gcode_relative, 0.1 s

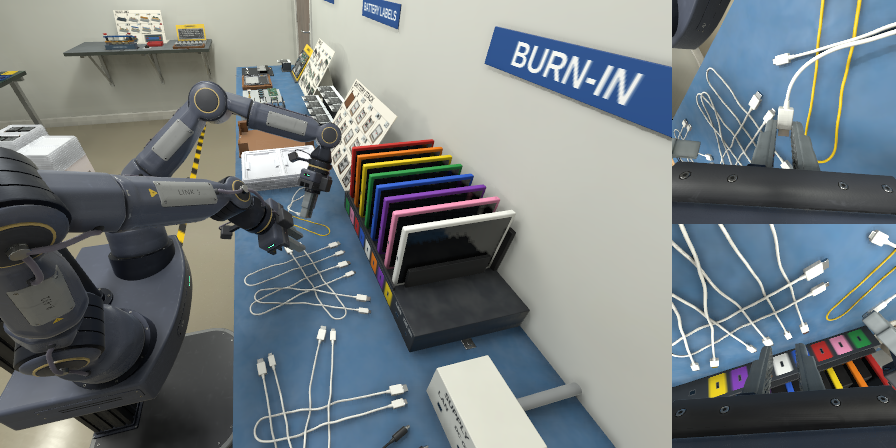R 483 -37 99, 58 20 -79, 1 97 25, 24. L 527 112 64, -38 -42 -82, 56 61 -57, 15. Base. Camera 432 -585 607, 20 74 -64, 97 -24 1

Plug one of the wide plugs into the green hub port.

T1 G91 G1 X2.5 Y8.4 Z-0.6 A1.0 B0.0 C0.0 S24.5
T2 G91 G1 X2.3 Y1.4 Z0.9 A-1.7 B1.1 C3.3 S12.7
